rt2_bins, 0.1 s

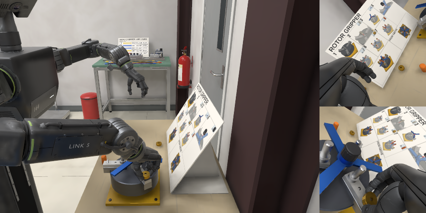R 498 -232 114, 0 0 -100, 64 77 0, 18, tips 11 22 104, 20 51 105, 4 53 105, -8 34 50, -18 33 46. L 443 219 213, 0 0 -100, -90 43 0, 55, tips 13 -5 104, 20 -73 106, 6 -73 105, -8 -34 56, -18 -33 50. Base. Camera 535 -759 542, 1 93 -38, 100 -2 -1

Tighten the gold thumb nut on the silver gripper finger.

0 128 128 128 128 128 116 248 129 130 126 128 127 127 128 127 127 127 128 127 128 128 128 128 128 128 128 128 128 79 128 128 128 128 128 128 128 128 128 128 128 128 128 128 128 128 128 128
